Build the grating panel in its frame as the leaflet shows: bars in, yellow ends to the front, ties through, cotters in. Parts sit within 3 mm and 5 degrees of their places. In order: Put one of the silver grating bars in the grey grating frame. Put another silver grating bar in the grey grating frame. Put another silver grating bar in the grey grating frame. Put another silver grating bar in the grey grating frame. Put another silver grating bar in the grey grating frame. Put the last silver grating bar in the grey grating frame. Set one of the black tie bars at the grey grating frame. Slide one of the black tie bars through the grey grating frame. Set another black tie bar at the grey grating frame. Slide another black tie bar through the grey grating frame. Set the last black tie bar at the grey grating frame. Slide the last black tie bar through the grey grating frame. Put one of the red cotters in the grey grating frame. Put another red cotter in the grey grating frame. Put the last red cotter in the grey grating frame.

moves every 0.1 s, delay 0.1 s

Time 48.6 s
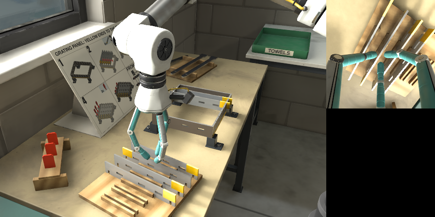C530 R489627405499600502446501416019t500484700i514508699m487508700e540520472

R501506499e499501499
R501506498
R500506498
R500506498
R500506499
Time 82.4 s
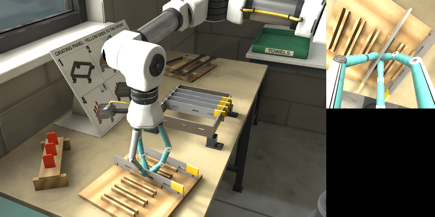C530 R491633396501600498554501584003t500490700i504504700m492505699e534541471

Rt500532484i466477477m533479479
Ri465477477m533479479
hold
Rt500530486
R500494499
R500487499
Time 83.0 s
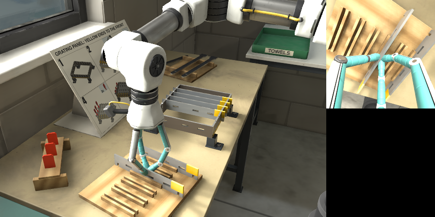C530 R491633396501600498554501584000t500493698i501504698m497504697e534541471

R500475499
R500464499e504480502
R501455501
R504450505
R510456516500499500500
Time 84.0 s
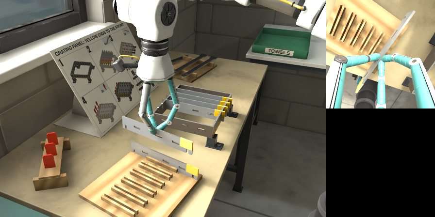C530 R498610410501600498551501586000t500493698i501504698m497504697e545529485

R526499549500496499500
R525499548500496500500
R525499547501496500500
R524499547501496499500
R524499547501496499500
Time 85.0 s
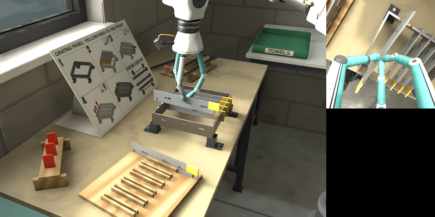C530 R520611455501600497540502592000t500493698i501504698m497504697e584534516

R507507512
R504503505
hold
hold
hold
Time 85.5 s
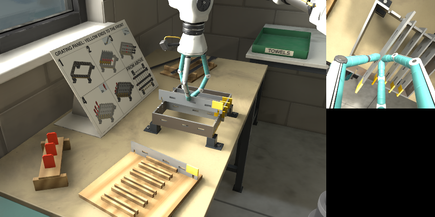C530 R522614460501600498539501592000t500493698i501504698m497504697e587535517

R501499499
R501500499501499500500
R501501499501497500500
R502502499502496501500
R502504499502496501500
R502505499502497501500
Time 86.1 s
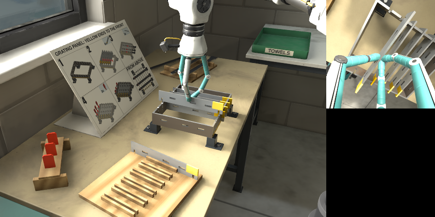C530 R522615461501600500536500593000t500493698i501504698m497504697e587535517

R501506499501498500500
R500506499
R501505499
R501504499
R501503499
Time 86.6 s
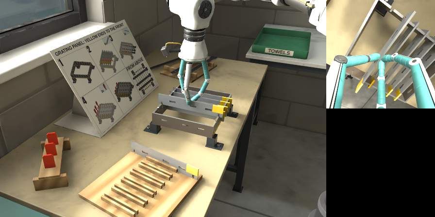C530 R523618461501600501534499594000t500493698i501504698m497504697e587537518

hold
R500500498
hold
hold
hold
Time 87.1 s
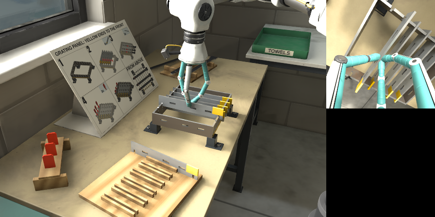C530 R523620461501600501534499594000t500493698i500504698m497504697e586537518

hold
R500498499500499500500
R499499499
R499500498500499500500
R500502498
R500503498
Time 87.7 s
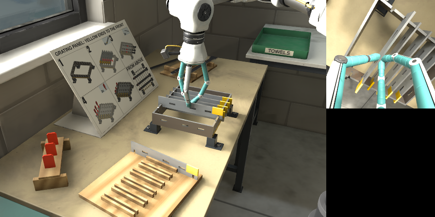C530 R522620461501600501533499594000t500493698i500504698m497504697e586537518

R500504499
R500504499
R501504500
R501504499
R501504499
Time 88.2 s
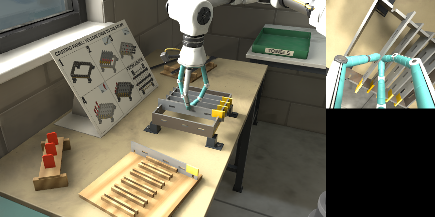C530 R522623461501600501533499594000t500493698i500504698m497504697e586539518

R500505499
R500505499i466477477
R500504499
R500503499
Re501499500
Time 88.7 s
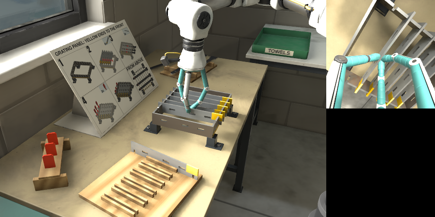C530 R522625461501600501533499594000t500493698i500504698m497504697e586540518

R500501499
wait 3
R500499499t500523490i474482484m526484486
Rt500508497i491494495m509494496
Rt500499500i501500500m499500500
Rt500499500i501500500m499500500
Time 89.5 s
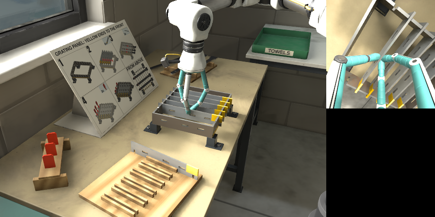C530 R522626461501600501533499594000t500492698i501505699m496505698e586540518

Rt500499500i501500500m499500500
Rt500498500i501500500m499500500
Rt500495500i506502500m496502500
Rt500494500i511503500m495502501
Rm495502501
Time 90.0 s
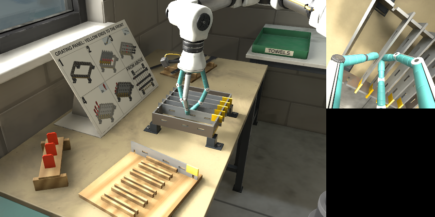C530 R522626461501600501533499594009t500487699i506507699m492506698e586540518

Rt500499501i505501501m496501501
R501498499t500500501m497501501
R501491498
R500482497t500498500i501500500m498501500
R499470493
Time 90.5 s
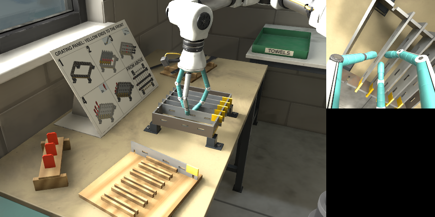C530 R522625461501600501533499594018t500484700i513509700m487508699e586539518

R496465487500502500500i502500500m498500500
R490471474500505500500
R484483460500508500500m499500500e467488483
R480493449500510499500
R479497444499510500500t500499500i501501500
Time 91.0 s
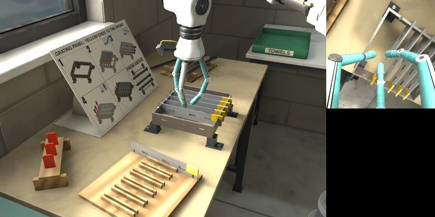C530 R518614451501600500539499592022t500482699i515509700m485509699e579534514

R479500443499510500500
R478502445499510500500e457497469
R477507446499508500500
R478512448499507500500
R481517454
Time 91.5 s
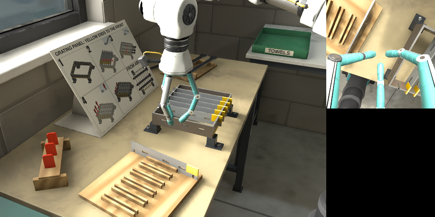C530 R509615426502600499552500585024t500482699i516509700m485509699e558531499

R485518462
R489515471
R492511479
R495506488
hold
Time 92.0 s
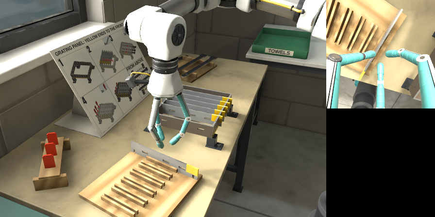C530 R503622412502600499554500584024t500482699i516509700m485509699e546535487

hold
hold
R500501498
R499504498t500501500i498499499m501500500
R499508498i499499500m500500501
R498511498m500500501
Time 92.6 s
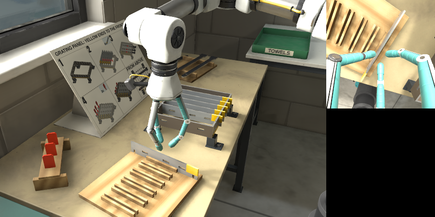C530 R502623411502600499554500584023t500482699i516509700m485509699e545536487

R499513498m499500500
R499514498m500500499
R499513499
R499511499
R500508499e500503502
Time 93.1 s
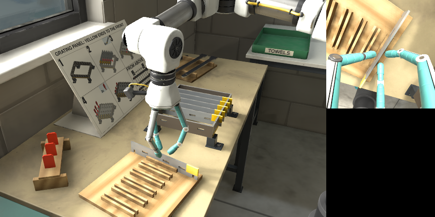C530 R501629411502600499554500584022t500482699i515509700m485509699e544539486

R500506498499500501500
hold
hold
R501499499
Rt500503500i497498500m502499500
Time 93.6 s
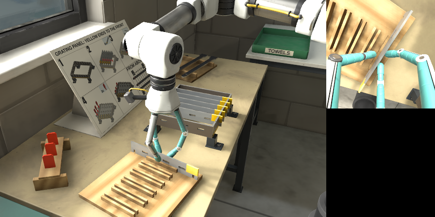C530 R501632411501600498554501584022t500482699i515509700m485509699e544540486

Rt500505500i495497500m504498500
Rt500505500i495497500
Rt500505500i495497499m504498500
Rt500505500i495497500m504498500
Rt500505500i495497500
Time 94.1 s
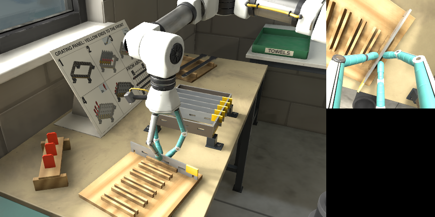C530 R501632411501600498554502584011t500489699i510505700m489506699e544540486

Rt500500499i495497500m504498500
Rt500499499i495496499m504498500
Rm504497500
Rt500506498i492494496m506496497
Rt500519493i477486488m520488489
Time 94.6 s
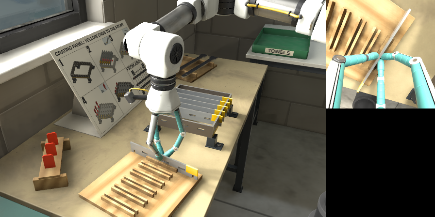C530 R501632411501600498554501584004t500489699i505504700m494504700e544540486

Rt500530487i465479478m533481480
Rt500532485i461477475m536479477
hold
R500497498t500529486
R500491499
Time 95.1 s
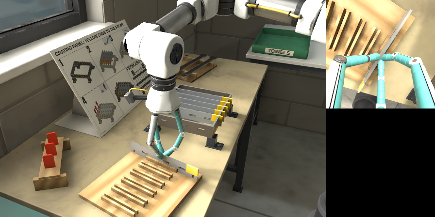C530 R501632411501600498554501584000t500493698i503504699m496504698e544541486

R500483499
R501472499
R502462499
R503454502
R504452507501499500500
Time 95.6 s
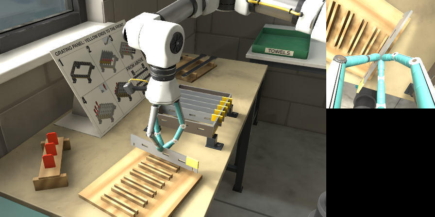C530 R501624411501600498554502584000t500493698i503504699m496504698e545537487

R508459518500497499500
R513471529500495499500e525486523
R518484539500494499500
R519493544501494500500
R520498546501493500500
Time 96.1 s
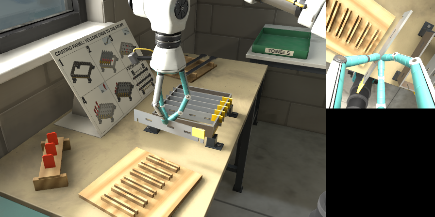C530 R505609421501600498550501587000t500493698i503504699m496504698e553529494

R519499547500493500500
R520499547500493500500
R520500545500493500500
R518504539
R515508531501497499500
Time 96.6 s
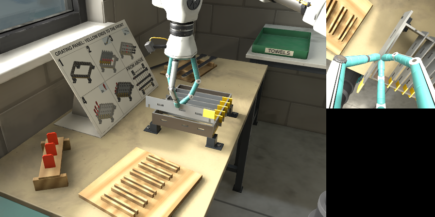C530 R514609442501600498540502591000t500493698i503504699m496504698e571532509

R511509522
R508508515
R505504508
hold
R501499499
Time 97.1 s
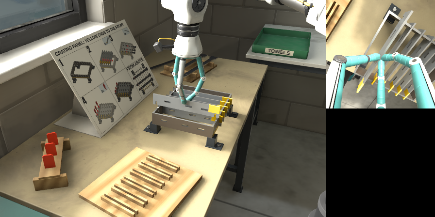C530 R518613453502600498538501592000t500493698i503504699m496504698e579535514

hold
hold
hold
hold
R501499499501499500500
R501500499502499500500
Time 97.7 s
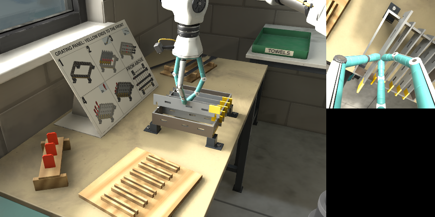C530 R518613453502600499538501592000t500493698i503504699m496504698e580535514

R502502499503499500500e499496499
R502502498504500500500
R502503498504500500500
R501503498
R501505498
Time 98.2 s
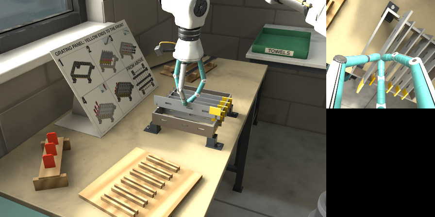C530 R519615454502600503537496593000t500493698i503504699m496504698e578534513

R501505499
R501504499
R500503499
R500502499
R500501499
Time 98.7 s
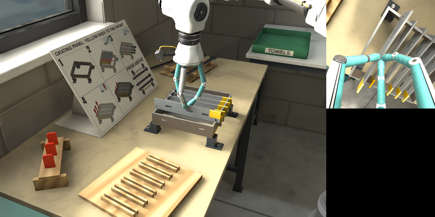C530 R519618454502600504537496593000t500493698i503504699m496504698e578535513

R501500499
hold
hold
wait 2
R500499498
R500500497501499500500
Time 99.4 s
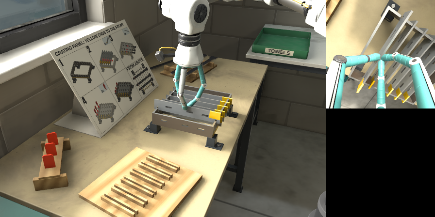C530 R519618454502600504537496593000t500493698i503504699m496504698e578535513

R500501497
R500502497
R500503498
R500504499
R501504499
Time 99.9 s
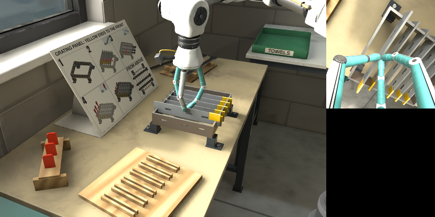C530 R519620454502600504536495593000t500493698i503504699m496504698e576536513

R501504499
R501505498
R500505498
R500505498
R500504499
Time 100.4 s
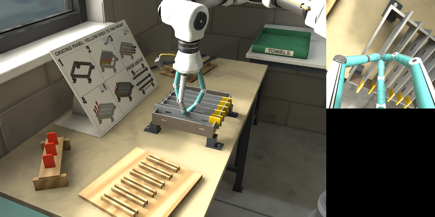C530 R519623454502600504536495593000t500493698i503504699m496504698e576537513

R501504499
R501503499
R501502498
R501501498
hold
